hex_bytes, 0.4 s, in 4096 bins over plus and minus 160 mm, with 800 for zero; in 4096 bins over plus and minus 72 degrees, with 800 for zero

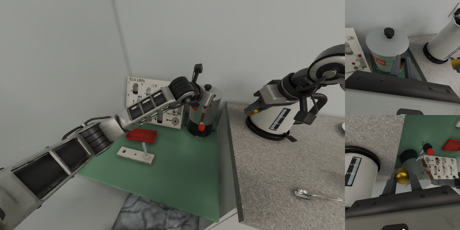R 292 256 331, -14 88 44, -98 -6 -18, 32. L 151 265 432, 60 50 63, 72 0 -69, 13. Base. Head 5 40. Camera 579, 0 64 76, 100 0 0

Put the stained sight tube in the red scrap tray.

800800800800800800FFFB63808609800800800FFF7FF801800800800
